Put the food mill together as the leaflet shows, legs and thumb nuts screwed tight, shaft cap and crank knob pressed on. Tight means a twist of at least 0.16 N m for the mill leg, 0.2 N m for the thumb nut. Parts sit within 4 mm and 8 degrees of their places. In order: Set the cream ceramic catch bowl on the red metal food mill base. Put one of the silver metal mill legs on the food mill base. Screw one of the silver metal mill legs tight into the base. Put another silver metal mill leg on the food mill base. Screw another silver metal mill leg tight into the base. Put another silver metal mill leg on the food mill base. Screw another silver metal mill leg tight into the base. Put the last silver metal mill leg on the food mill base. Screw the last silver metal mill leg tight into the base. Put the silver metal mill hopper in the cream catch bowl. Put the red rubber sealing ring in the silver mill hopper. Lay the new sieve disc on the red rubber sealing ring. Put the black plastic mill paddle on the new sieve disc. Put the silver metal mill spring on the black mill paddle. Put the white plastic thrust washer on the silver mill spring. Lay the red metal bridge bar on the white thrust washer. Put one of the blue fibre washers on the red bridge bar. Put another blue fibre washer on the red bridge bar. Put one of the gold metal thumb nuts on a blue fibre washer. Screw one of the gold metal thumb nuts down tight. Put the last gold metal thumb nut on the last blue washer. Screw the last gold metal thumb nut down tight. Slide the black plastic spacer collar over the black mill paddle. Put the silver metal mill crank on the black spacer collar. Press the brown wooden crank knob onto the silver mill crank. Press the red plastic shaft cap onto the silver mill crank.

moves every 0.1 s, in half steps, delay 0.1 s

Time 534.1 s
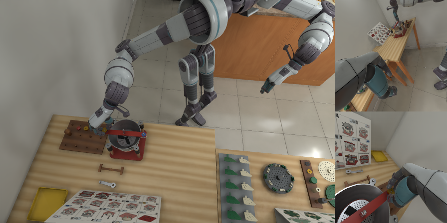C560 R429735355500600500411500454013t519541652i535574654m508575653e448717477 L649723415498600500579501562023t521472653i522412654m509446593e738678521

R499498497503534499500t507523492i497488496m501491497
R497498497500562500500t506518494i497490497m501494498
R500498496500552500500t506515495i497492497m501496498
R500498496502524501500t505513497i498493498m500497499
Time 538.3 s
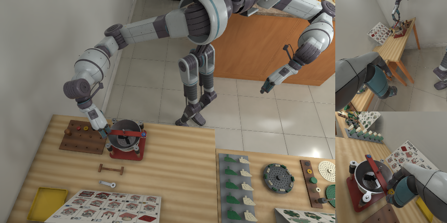C560 R428735355500600500550500413015t522539653i533573654m508575654e436696483 L649723415498600500579501562023t521472653i522412654m509446593e738678521

R496498499500526500500t502528490
R499498497500540500500i498487495
R499500497499558502500
R499500497499570502500e521520534
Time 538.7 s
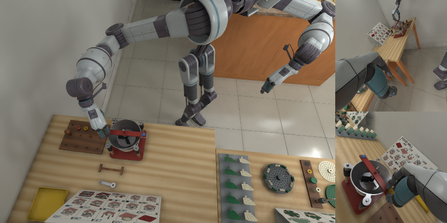C560 R428735355501600501531501405014t523539653i534573654m509575654e438697487 L649723415498600500579501562023t521472653i522412654m509446593e738678521

R501498498499576502500
R501500498497576501500
R501500498499576502500
R501498498499574502500e525550486
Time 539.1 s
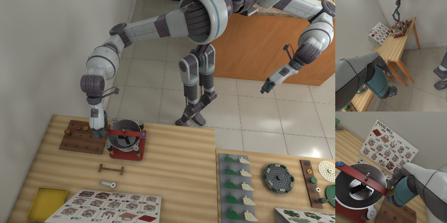C560 R428735355500600501479501402014t523539653i534573654m509576654e443703491 L649723415498600500579501562023t521472653i522412654m509446593e738678521

R501500498499574502500
R501500498499576502500
R501500498501576503500
R498500499502576501500
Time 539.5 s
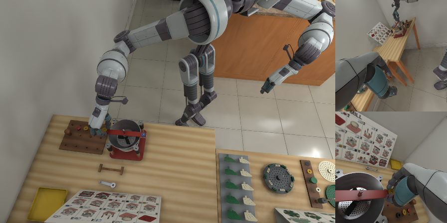C560 R429735355501600500433500426014t522539653i534573654m509576654e447714484 L649723415498600500579501562023t521472653i522412654m509446593e738678521

R500500500502576501500e503530431
R500498500502560501500
R500498500503532503500
hold
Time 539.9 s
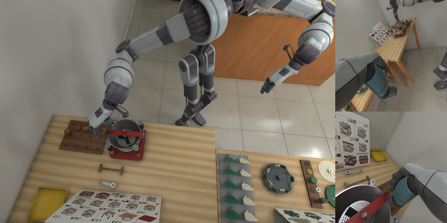C560 R429735355501600499407500462014t521539653i534573654m509577654e448719474 L649723415498600500579501562023t521472653i522412654m509446593e738678521

R499498502502502501500
hold
Rt502521493i498491497m499490496
R497500501502502501500t501507498i499497499m500497499
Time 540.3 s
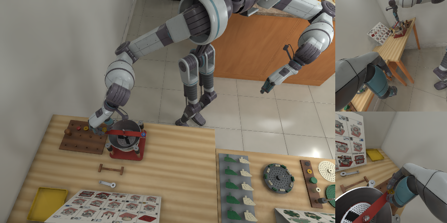C560 R429734355500600500407500464014t521539653i534573654m509577654e448719473 L649723415498600500579501562023t521472653i522412654m509446593e738678521

R499500502502496501500t500499500i500501500m500501500
R499500502503454499500
R499500502503408499500i500501500m500501500
R499500504501388498500t500500499i500501500m500501500e482438596
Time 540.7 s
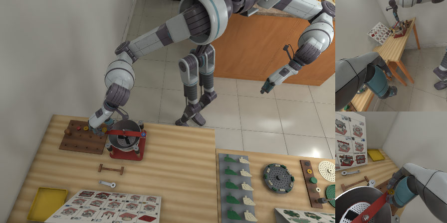C560 R429735355500600501415501448018t521537653i534574654m509578654e447715480 L649723415498600500579501562023t521472653i522412654m509446593e738678521

R499500504499388497500t500498500i500503500m500503500
R497498501497394497500t500496500i500504500m500504500
R496500500497400497500m500503500
R498500499497408497500t500501500i499500500m500499500
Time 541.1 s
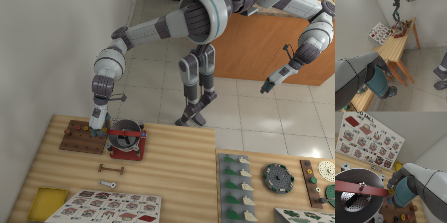C560 R428734355499600502474502404025t521535653i534578654m509582654e441700491 L649723415498600500579501562023t521472653i522412654m509446593e737678521

R498498499497436497500t500505500i499496500m500496500
R498498499497468497500
Rt500499500i500496500m500496500
Rt500499500i500501500m500496500
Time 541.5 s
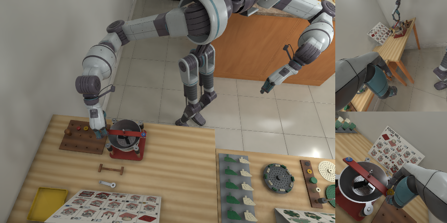C560 R428734355500600500511500401020t522536653i534576654m509578654e438696490 L649723415498600500579501562023t521472653i522412654m509446593e738678521

Rt500505499i500499500m500499500
Rt501516496i499494498m500495498
Rt501519495i499492498m500494497
Rt501514496i499494498m500495497
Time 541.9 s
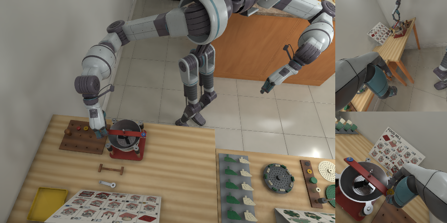C560 R428734355500600500511500401017t522538653i534575654m509576654e439696490 L649723415498600500579501562023t521472653i522412654m509446593e738678521

Rt501517495i498492497m500493497
R500500500500504500500t501519495i498491497m500492497
R500500500500510500500t501519494
R500500500500518500500t501522493i499489497m499490496
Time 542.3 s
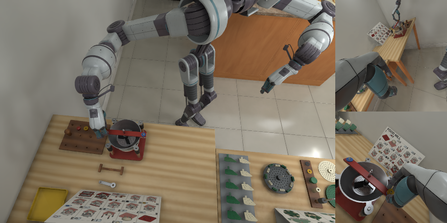C560 R428735355500600500508500400016t522539653i533575654m509576654e439696491 L649723415498600500579501562023t521472653i522412654m509446593e738678521

R500500500500528500500t501519494i499491497m499491496
R500500500500540500500
R501500498499550502500t503520494i498491497
R501500498499554502500
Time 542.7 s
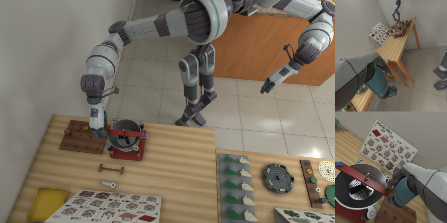C560 R428735355500600500482500402015t519539652i534574654m509576653e441699492 L649723415498600500579501562023t521472653i522412654m509446593e738678521

R498500499499556502500t506520494
R498500499500556500500t507523493i498490497m500490496
R499500497502556501500t507525491i498489496m499488495
R499500497502554501500t508527491i497488496
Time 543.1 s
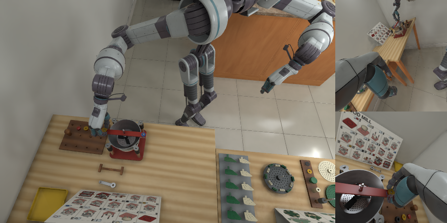C560 R428735355501600500447500415014t518540652i534573654m509576653e444706489 L650723415498600500579501562023t521472653i522412654m509446593e738678521

R501500498501554503500
R500500500501556503500
R498500499502554501500
R498500499502544501500
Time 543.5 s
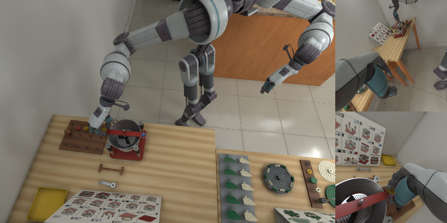C560 R429734355500600500420500441013t517540652i534573654m508576653e446713482 L650723415498600500579501562023t521472653i522412654m509446593e738678521

R498500499502530501500t511526490
R498500499502522501500
R497500501502520501500
R497500501502520501500
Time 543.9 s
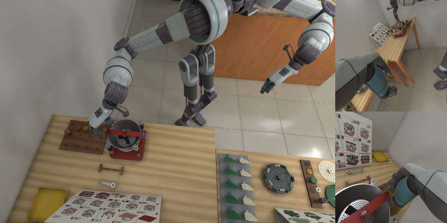C560 R429734355500600500410500456013t517540652i534572654m508576654e447715477 L649723415498600500579501562023t521472653i522412654m509446593e738678521

R497500501502518501500t512527491
R497500501502512501500
hold
hold
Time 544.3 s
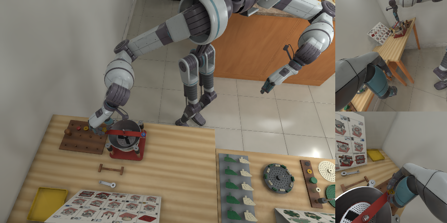C560 R429734355500600500407500463013t518540652i534572654m508576654e447716474 L649723415498600500579501562023t521472653i522412654m509446593e738678521

R497500501t510522493i498491496m500490496
Rt504508498i499496499m500496499
Rt500499500i500501500m500501500
hold
Ri500501500
Rt501500500i500501500m500501500
